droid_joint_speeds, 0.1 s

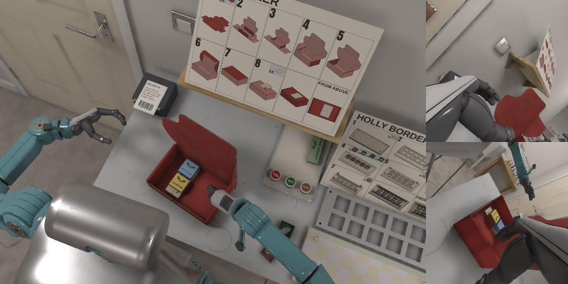R joints 46 59 -64 138 49 -54 -16, 356 -129 954, 36 -3 -93, 10 99 1, 89, tips 15 -6 124, 21 98 125, 4 99 125. L joints -15 49 8 104 143 -51 -6, 382 264 1041, -6 -100 0, -100 6 0, 60, tips 15 -10 124, 21 -84 125, 4 -84 125. Torso joints 359. Base. Camera 9 -245 2281, 35 17 -92, 44 -90 0

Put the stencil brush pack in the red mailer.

[-0.04, 0.67, 0.03, -0.11, 0.70, 0.59, -0.76, 0.07, 0.000, 0.000, 0.000, 0.000, 0.000, 0.000, 0.000, 0.000, 0.000, -0.01, 0.00, 0.00, 0.01, 0.00, 0.00, 0.00, 0.37, 0.000, 0.000, 0.000, 0.000, 0.000, 0.000, 0.000, 0.000, 0.000, 0.000, 0.000, 0.000, 0.00]
